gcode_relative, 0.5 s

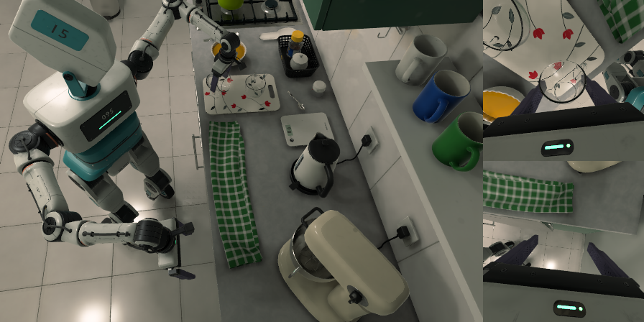R 648 -171 171, 22 22 -95, 71 -71 0, 128. L 218 526 86, -21 -2 -98, 10 -99 0, 95. Camera 898 -325 1237, -26 43 -86, 80 59 5

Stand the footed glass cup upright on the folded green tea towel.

T2 G91 G1 X30.8 Y-24.4 Z8.5 A0.3 B-4.1 C-1.4 S89.0
